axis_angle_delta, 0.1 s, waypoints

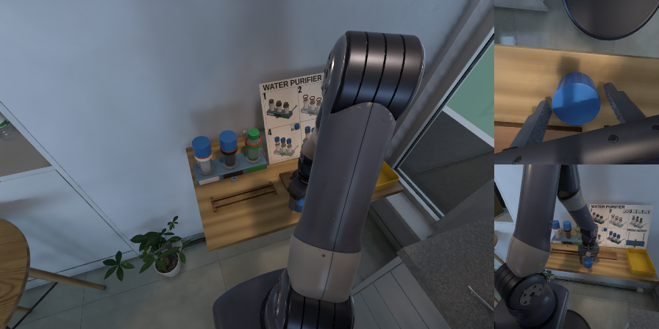R 368 -166 39, 0 0 -100, -38 92 0, 75. Base. Head -17 50. Camera 15 130 719, 62 -19 -76, -30 -95 0

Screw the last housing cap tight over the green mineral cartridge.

position: 0.0 0.0 -1.2; rotation: -0.35 -0.63 -0.69 0.2
base: 0.0 0.0 0.0
head: -0.3 -0.7
